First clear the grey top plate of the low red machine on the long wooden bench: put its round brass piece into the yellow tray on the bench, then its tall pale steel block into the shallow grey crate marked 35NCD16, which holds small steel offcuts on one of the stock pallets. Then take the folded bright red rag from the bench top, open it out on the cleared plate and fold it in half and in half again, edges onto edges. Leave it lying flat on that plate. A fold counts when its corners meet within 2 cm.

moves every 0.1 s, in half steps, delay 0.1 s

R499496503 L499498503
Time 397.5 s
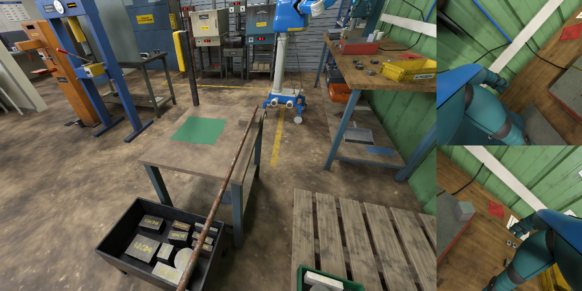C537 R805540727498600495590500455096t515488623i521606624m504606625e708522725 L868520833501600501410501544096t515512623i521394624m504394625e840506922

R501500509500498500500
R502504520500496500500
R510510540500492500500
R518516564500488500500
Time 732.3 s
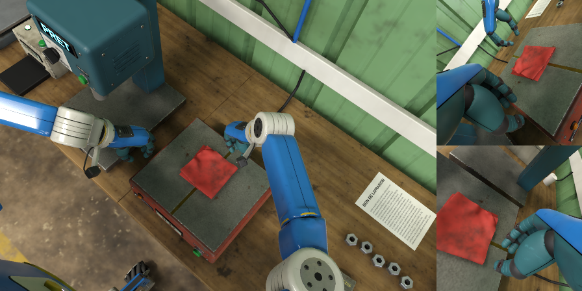C563 R529719362515598489442518579023t515528625i521566625m504566625e542652266 L461707351499600502413501451024t515473624i521434626m504433625e357648350

hold
hold
hold
R499500492
R499504489502498501500
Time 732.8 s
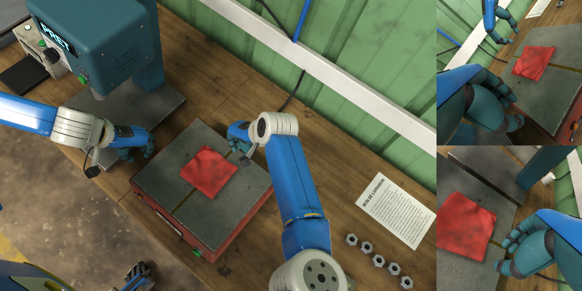C563 R530719362515598489442518580023t515528625i521566625m504566625e543652265 L461707351499600502413501451024t515473624i521434626m504433625e357648350

R499510482503494502500
R499512476503490502500
R500514472503488502500
R497516472503490502500
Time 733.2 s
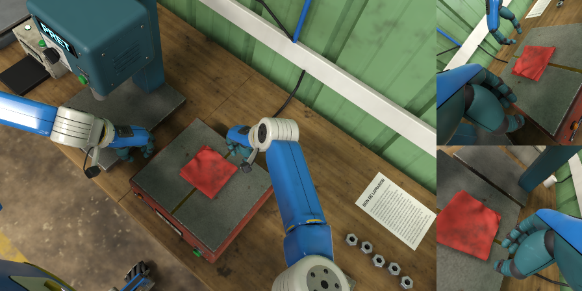C563 R529721359514599491439516578023t515528625i521566625m504566625e544653263 L461707351499600502413501451024t515473624i521434626m504433625e357648350

R497516472503490502500
R497516472503490502500
R499516476503490502500
R499518479502490501500
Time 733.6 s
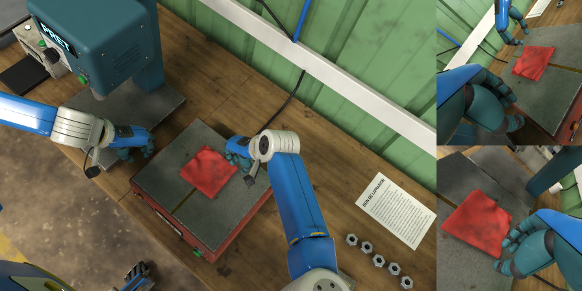C563 R528725354513599494433513573023t515528625i521566625m504566625e547657258 L461707351499600502413501451024t515473624i521434626m504433625e357648350

R498522486502494501500
R496524492
R495520496
R497512498
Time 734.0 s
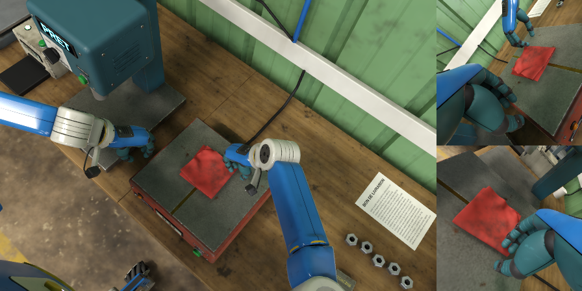C563 R528729352512599496430512570023t515528625i521566625m504566625e547660256 L461707351499600502413501451024t515473624i521434626m504433625e357648350

hold
R498500499
R497498500
R496498502
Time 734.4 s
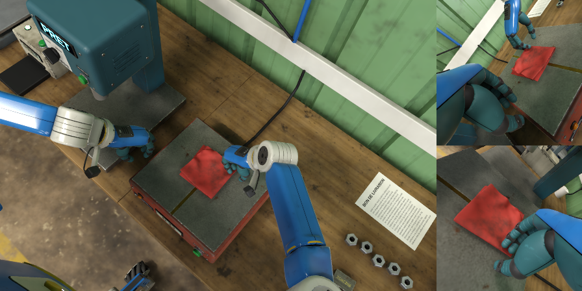C563 R527731352512599495430512571023t515528625i521566625m504566625e546661256 L461707351499600502413501451024t515473624i521434626m504433625e357648350

R495496503
R493496502
R494496501
hold
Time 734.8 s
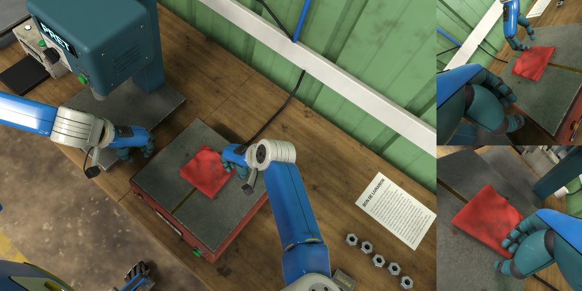C563 R526731353512599495430512571023t515528625i521566625m504566625e545661257 L461707351499600502413501451024t515473624i521434626m504433625e357648350

hold
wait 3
R498498499
R496498502
R491498505
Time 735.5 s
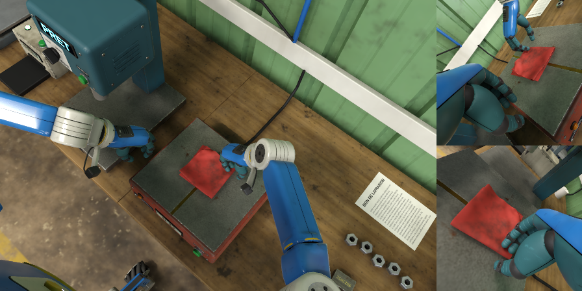C563 R526731353512599495430512571023t515528625i521566625m504566625e545661258 L461707351499600502413501451024t515473624i521434626m504433625e357648350

R487496507
R485496509
R484498510
R484498510
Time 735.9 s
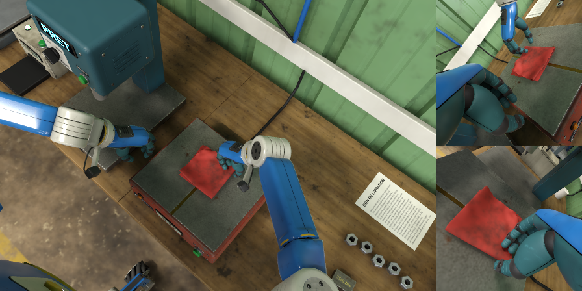C563 R524731355512599495430512570023t515528625i521566625m504566625e543661260 L461707351499600502413501451024t515473624i521434626m504433625e357648350

R484498510
R484496510
R485496509
R489496507
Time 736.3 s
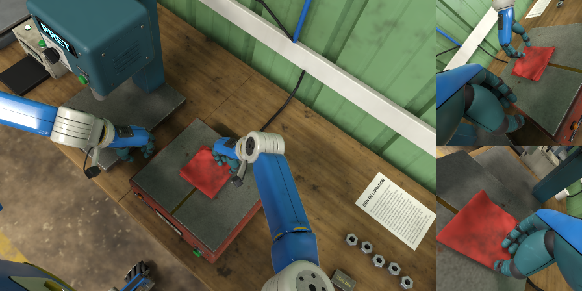C563 R520732358512599495430512570023t515528625i521566625m504566625e541661263 L461707351499600502413501451024t515473624i521434626m504433625e357648350

R492496504
hold
hold
hold
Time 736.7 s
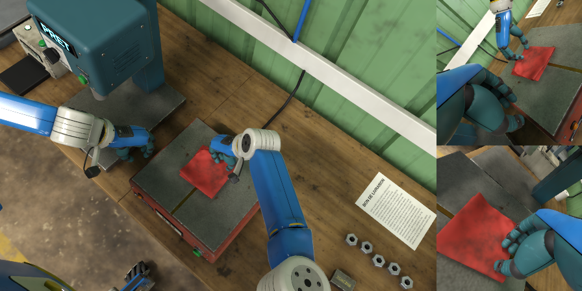C563 R519731360512599495430512570023t515528625i521566625m504566625e539661264 L461707351499600502413501451024t515473624i521434626m504433625e357648350

R498498496
R496498499
R492498504e492494514
R488496508
R485496509
R484498507
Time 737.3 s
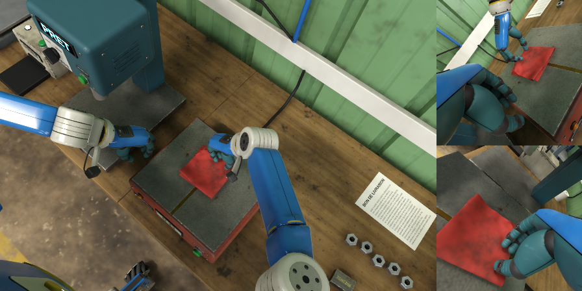C563 R517731361512599495430512571023t515528625i521566625m504566625e538660266 L461707351499600502413501451024t515473624i521434626m504433625e357648350

R485498509
R488498508
R491496505
R493496502
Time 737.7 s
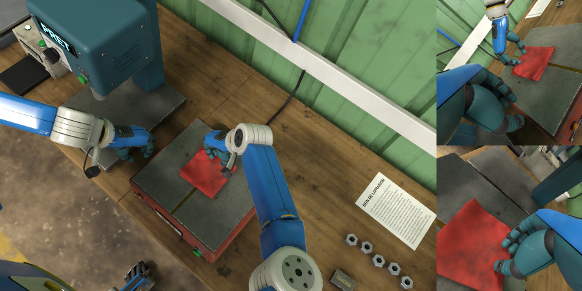C563 R514732363512599495430512571023t515528625i521566625m504566625e536660268 L461707351499600502413501451024t515473624i521434626m504433625e357648350

hold
hold
hold
R500496497
R497496500
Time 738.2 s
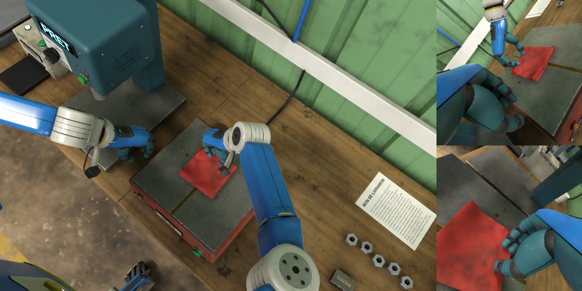C563 R513732364512599495430512570023t515528625i521566625m504566625e535660269 L461707351499600502413501451024t515473624i521434626m504433625e357648350

R493496502
R489498504
R487498507
R488496508
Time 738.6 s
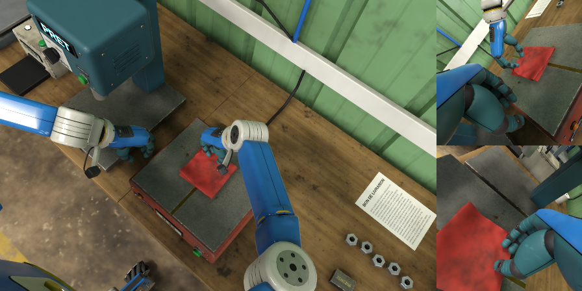C563 R512732365512599495430512570023t515528625i521566625m504566625e534660270 L461707351499600502413501451024t515473624i521434626m504433625e357648350

R493496505
R494496501
hold
hold
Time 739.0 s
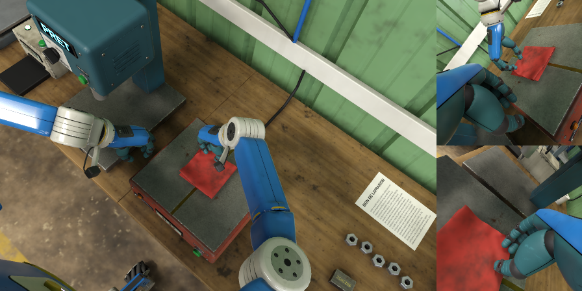C563 R510732367512599495430512570023t515528625i521566625m504566625e532660271 L461707351499600502413501451024t515473624i521434626m504433625e357648350

R500498497
hold
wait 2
R500496497
R497496500
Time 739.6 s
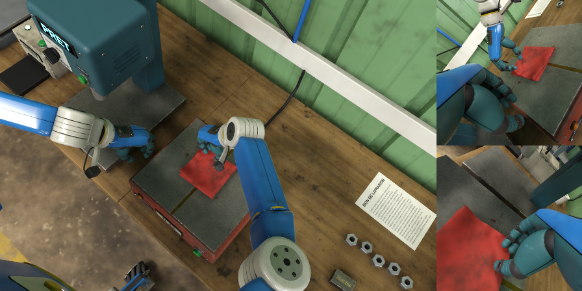C563 R510732367512599495430512570023t515528625i521566625m504566625e532660272 L461707351499600502413501451024t515473624i521434626m504433625e357648350

R492496504
R488496508
R487498510
R487498510
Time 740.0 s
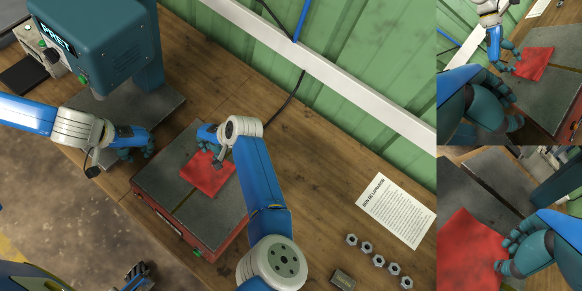C563 R509732368512599495430512571023t515528625i521566625m504566625e530660273 L461707351499600502413501451024t515473624i521434626m504433625e357648350

R491496505
R493496502
hold
hold
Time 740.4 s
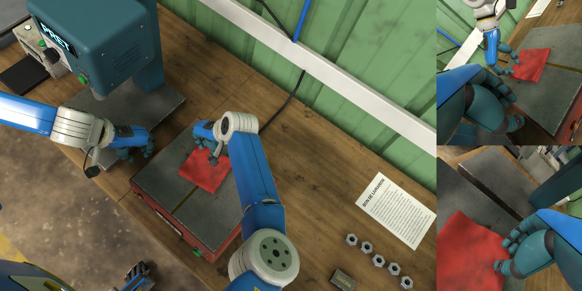C563 R507732370512599495430512570023t515528625i521566625m504566625e527660275 L461707351499600502413501451024t515473624i521434626m504433625e357648350

hold
R500492497
R498484499
R498472499
R501464498
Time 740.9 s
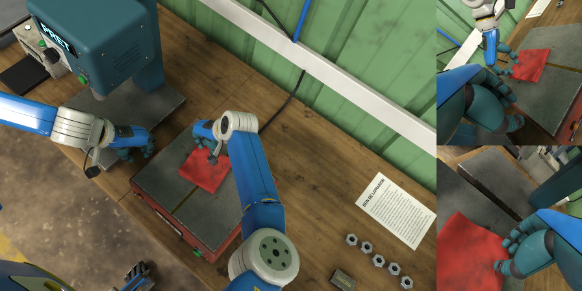C563 R507731371512599495430512571023t515528625i521566625m504566625e527659275 L461707351499600502413501451024t515473624i521434626m504433625e357648350

R510460497500502500500
R518464494498504499500
R527468488498506499500
R530470485498506499500
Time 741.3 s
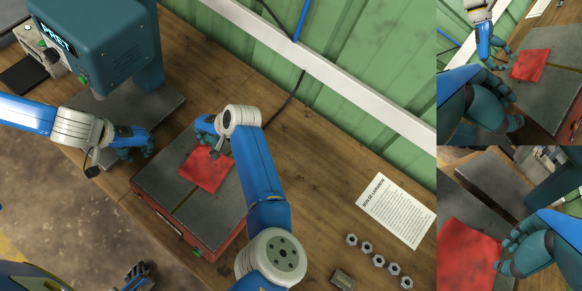C563 R508724371513599495431513571023t515528625i521566625m504566625e530656275 L461707351500600502413501451024t515473624i521434626m504433625e357648350

R534474483498506499500e524482489
R532480482498508499500
R536486480498508499500
R536490480498508499500
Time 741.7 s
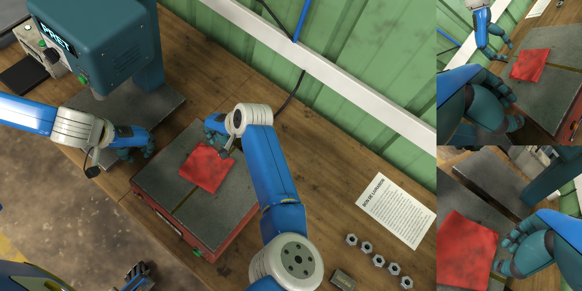C563 R515720368513599493435514574023t515528625i521566625m504566625e536653272 L461707351499600502413501451024t515473624i521434626m504433625e357648350

R537492479498506499500
R537492479498508499500
R537492479498508499500
R536492480497508498500
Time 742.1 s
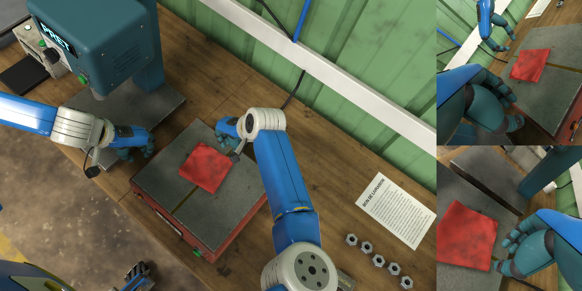C563 R523718364514599491439515578023t515528625i521566625m504566625e540652268 L461707351500600502413501451024t515473624i521434626m504433625e357648350

R528494484
R517494488
R508496493500502500500
hold
